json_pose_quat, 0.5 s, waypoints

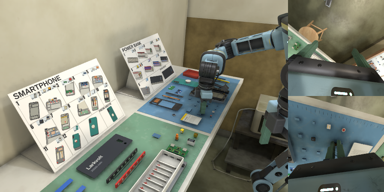R 418 -131 841, 0 0 -100, -8 100 0, 8. L 290 389 1041, 0 0 -100, -25 97 0, 110. Base. Camera 530 855 1418, 16 -87 -46, -98 -17 0
{"right": {"position": [0.418, -0.131, 0.841], "rotation": [0.002, -0.041, 0.999, -0.001], "gripper": 0.008}, "left": {"position": [0.290, 0.389, 1.041], "rotation": [0.002, 0.128, -0.992, -0.001], "gripper": 0.110}, "base": [0.000, 0.000, 0.000]}

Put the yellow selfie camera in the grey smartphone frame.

{"right": {"position": [0.415, -0.131, 0.841], "gripper": 0.023}}
